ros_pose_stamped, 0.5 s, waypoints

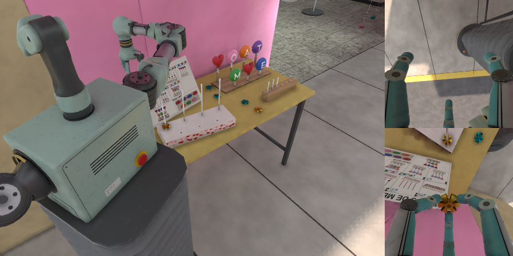R 431 -565 340, 1 0 -100, 56 83 0, 36, tips 0 -26 146, 23 13 145, -23 13 146. L 238 339 546, 0 0 -100, 0 -100 0, 142, tips 0 82 147, 71 -41 147, -71 -41 147. Base. Camera -455 254 988, 41 -62 -66, -85 -52 -4
right_pose: {position: {x: 0.4313, y: -0.5647, z: 0.3397}, orientation: {x: 0.291, y: 0.957, z: 0.002, w: 0.002}}
right_gripper: {position: 0.0364}
right_thumb: {thumb_x: 0.0000, thumb_y: -0.0260, thumb_z: 0.1462}
right_index: {index_x: 0.0225, index_y: 0.0129, index_z: 0.1455}
right_middle: {middle_x: -0.0232, middle_y: 0.0132, middle_z: 0.1460}
left_pose: {position: {x: 0.2383, y: 0.3388, z: 0.5455}, orientation: {x: 1.000, y: 0.001, z: 0.001, w: 0.000}}
left_gripper: {position: 0.1421}
left_thumb: {thumb_x: 0.0000, thumb_y: 0.0820, thumb_z: 0.1466}
left_index: {index_x: 0.0711, index_y: -0.0410, index_z: 0.1465}
left_middle: {middle_x: -0.0711, middle_y: -0.0410, middle_z: 0.1465}
base: {forward: 0.0000, left: 0.0000, turn_left: 0.000}

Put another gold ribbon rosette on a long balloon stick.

right_pose: {position: {x: 0.4323, y: -0.5664, z: 0.3377}, orientation: {x: 0.298, y: 0.955, z: 0.002, w: 0.001}}
right_gripper: {position: 0.0221}
right_thumb: {thumb_x: 0.0000, thumb_y: -0.0231, thumb_z: 0.1450}
right_index: {index_x: 0.0205, index_y: 0.0089, index_z: 0.1445}
right_middle: {middle_x: -0.0198, middle_y: 0.0115, middle_z: 0.1447}
left_pose: {position: {x: 0.2393, y: 0.3371, z: 0.5455}, orientation: {x: 1.000, y: 0.001, z: -0.001, w: 0.000}}
base: {forward: -0.0693, left: -0.0289, turn_left: 0.080}
